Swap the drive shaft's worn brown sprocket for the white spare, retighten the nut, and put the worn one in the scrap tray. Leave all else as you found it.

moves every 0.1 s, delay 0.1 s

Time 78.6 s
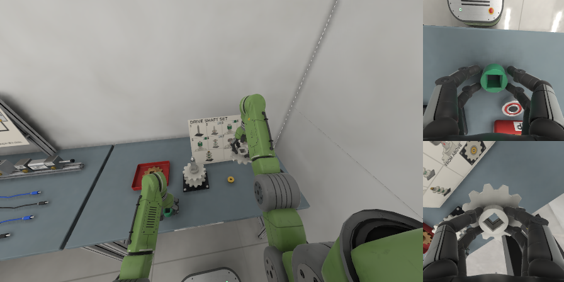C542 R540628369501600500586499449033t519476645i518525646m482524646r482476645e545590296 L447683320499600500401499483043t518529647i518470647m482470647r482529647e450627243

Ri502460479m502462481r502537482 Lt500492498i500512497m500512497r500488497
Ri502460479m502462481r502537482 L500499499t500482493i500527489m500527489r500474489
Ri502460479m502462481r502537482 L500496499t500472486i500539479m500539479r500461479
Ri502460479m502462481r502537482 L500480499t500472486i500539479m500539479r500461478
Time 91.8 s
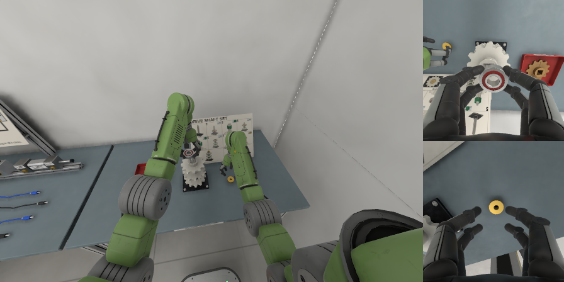C543 R529670364500600500597500474042t519471647i518529647m482529647r482471647e541620290 L476625363500600500401500484031t519523646i518476646m482477646r482524646e461585290

R501508498 L503506499
hold
Li501536483m501535483r501465484
hold
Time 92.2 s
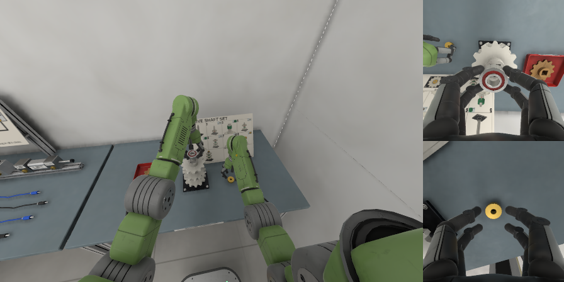C542 R531674364500600500597500474042t519471647i518529647m482529647r482471647e542623289 L479627364500600500401500484031t519523646i518476646m482477646r482524646e463587291

hold
L500499499
hold
R498499499 Li501536483m501535483r501465484
Li501536483m501535483r501465484
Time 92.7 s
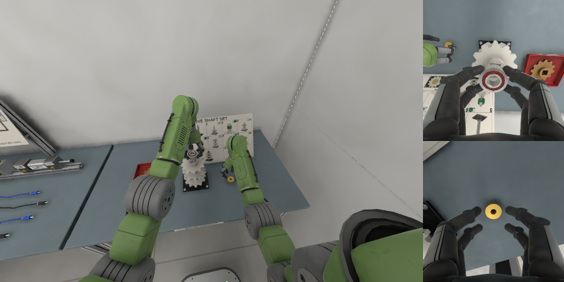C543 R531674364500600500597500474042t519471647i518529647m482529647r482471647e542623288 L478627364500600500401500484031t519523646i518476646m482477646r482524646e463587291

Li501536483m501535484r501465484
Li501536483m501535484r501465484
Li501536483m501535483r501465484
R500501499 L499500498i501536483m501535483r501465484
R501511498 L499506498i501536483m501535484r501465484
